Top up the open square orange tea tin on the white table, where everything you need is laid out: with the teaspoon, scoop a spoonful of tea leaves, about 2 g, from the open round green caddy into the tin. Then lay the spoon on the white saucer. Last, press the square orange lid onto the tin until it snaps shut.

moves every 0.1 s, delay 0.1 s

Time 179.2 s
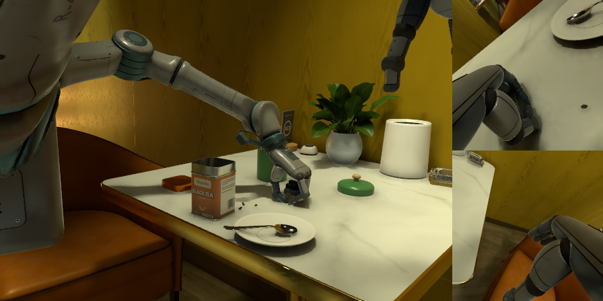C512 R559505358500600501595499531093t515490622i521603619m504605623r487605619l472602598e501475271 L537580463495600497422498562000t518462603i519442603m507465585r491469577l482468569e446497471

Lt500497499i500502499m500502496r500501496l502500496
Lt500502502i500498502m500499503r500499503l500499502
Lm500499503r500499503l500500504
Lm499497505
Li499498501m500499502l500499502
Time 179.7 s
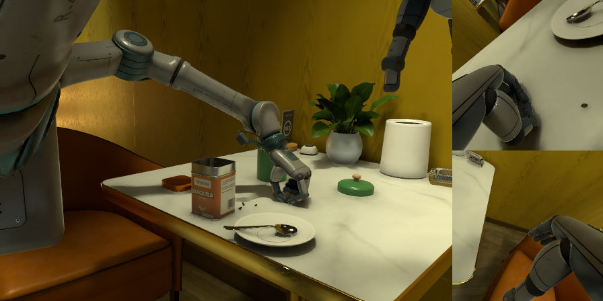C512 R559505358500600501595499531093t515490622i521603619m504605623r487605619l472602598e501475271 L537580463495600497422498562000t518461604i520443603m507465584r491469577l483469568e446497471

Li499498501m500499502l500499502
hold
Li499498501
Lt500496500i501504499
hold
Lt500496500
